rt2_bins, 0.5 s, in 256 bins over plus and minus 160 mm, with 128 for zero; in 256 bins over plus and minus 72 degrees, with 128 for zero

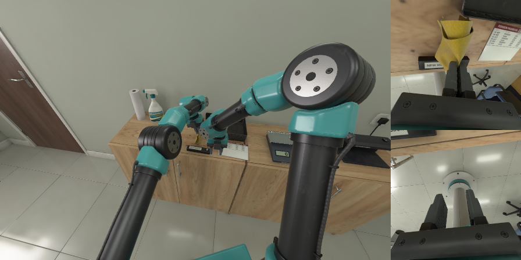R 518 -242 146, -1 -1 -100, -34 -94 1, 36. L 721 -203 118, -16 -27 -95, -41 -86 31, 3. Camera 52 -20 711, 74 -18 -65, -24 -97 0

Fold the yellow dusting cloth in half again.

0 128 128 128 128 128 128 158 137 150 110 129 127 129 255
